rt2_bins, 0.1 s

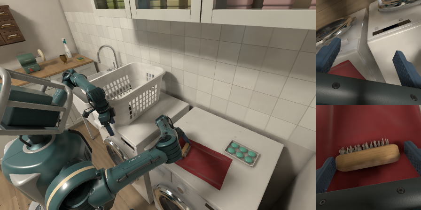R 553 -251 874, 13 -64 -75, -98 -21 1, 110. L 311 47 1045, 8 -6 -100, 58 81 0, 86. Camera 70 -585 1614, 55 59 -58, 69 -72 -7

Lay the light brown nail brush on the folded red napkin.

0 128 128 128 127 128 128 14 128 128 128 128 128 128 56
